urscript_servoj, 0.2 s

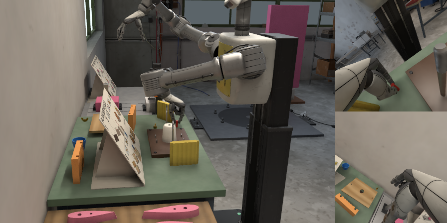R joints 59 88 -18 109 -93 94 -144, 518 -359 1245, 0 0 -100, 100 0 0, 104, tips 9 -10 133, 25 112 135, 7 113 135, -11 113 131. L joints 79 -2 -83 93 110 -74 -76, 295 -217 838, 0 0 -100, 100 0 0, 0, tips 17 -39 135, 17 -62 136, 7 -47 73, -11 -44 64. Torso joints 722. Base. Camera 564 1466 1448, -12 -94 -31, -99 13 1
servoj([1.0342, 1.5374, -0.3064, 1.8951, -1.6267, 1.6411, -2.5207]) # right
rq_move(0) # right
set_thumb([0.009, -0.010, 0.133]) # right
set_index([0.025, 0.112, 0.135]) # right
set_middle([0.007, 0.113, 0.135]) # right
set_ring([-0.011, 0.113, 0.131]) # right
servoj([1.3821, -0.0409, -1.4510, 1.6235, 1.9154, -1.2831, -1.3319]) # left
rq_move(255) # left
set_thumb([0.017, -0.039, 0.135]) # left
set_index([0.017, -0.062, 0.136]) # left
set_middle([0.007, -0.047, 0.073]) # left
set_ring([-0.011, -0.044, 0.064]) # left
set_torso([0.722])
set_base([0.000, 0.000, 0.0000])

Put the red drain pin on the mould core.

servoj([1.4445, -0.0203, -1.4240, 1.6571, 1.9706, -1.2779, -1.3101]) # left
set_thumb([0.018, -0.051, 0.130]) # left
set_index([0.019, -0.049, 0.132]) # left
set_middle([0.007, -0.047, 0.070]) # left
set_ring([-0.011, -0.045, 0.061]) # left
